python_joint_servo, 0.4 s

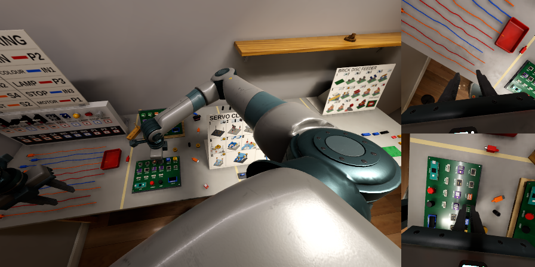R joints 74 24 -104 113 64 -72 -150, 484 -27 38, 6 11 -99, 91 -42 1, 12. L joints 98 61 -119 118 -97 69 73, 504 355 127, 0 0 -100, 27 -96 0, 50. Torso joints 780. Base. Head -33 54. Camera 116 -38 696, 49 -32 -81, -55 -84 0
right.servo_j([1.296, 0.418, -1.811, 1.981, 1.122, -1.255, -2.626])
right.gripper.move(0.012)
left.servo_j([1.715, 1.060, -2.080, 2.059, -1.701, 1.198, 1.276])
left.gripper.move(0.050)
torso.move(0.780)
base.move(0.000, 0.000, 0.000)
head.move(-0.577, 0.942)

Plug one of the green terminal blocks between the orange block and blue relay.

right.servo_j([1.275, 0.413, -1.822, 1.955, 1.104, -1.237, -2.636])
right.gripper.move(0.000)
left.servo_j([1.714, 1.057, -2.080, 2.052, -1.697, 1.198, 1.271])
